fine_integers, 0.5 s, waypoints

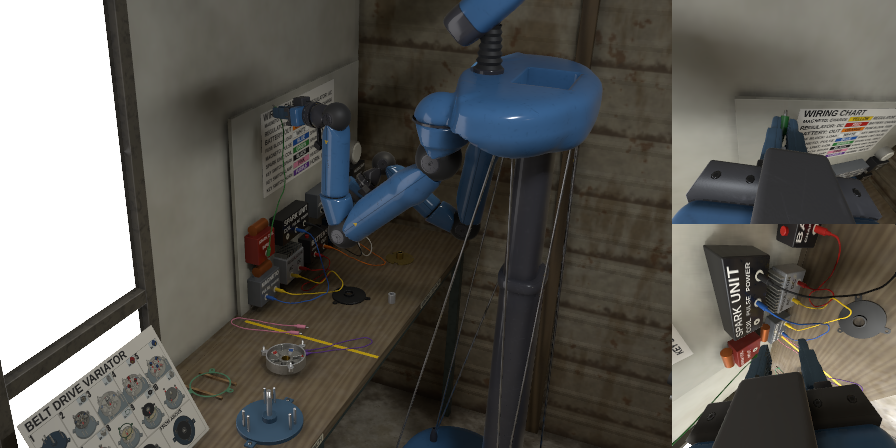R 510 -106 271, 55 38 -74, -64 -38 -67, 40. L 578 127 660, 94 -31 -14, -31 -95 0, 10. Base. Camera -463 1941 1256, 39 -82 -41, -90 -43 1
50985,-10631,27071,-21406,11969,-4134,3975,57765,12720,66017,21997,-3542,19059,1046,0,0,0

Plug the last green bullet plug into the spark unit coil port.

50763,-9071,26544,-16339,15634,-667,3975,58165,7400,68075,23206,-2129,19354,0,3,-2,0
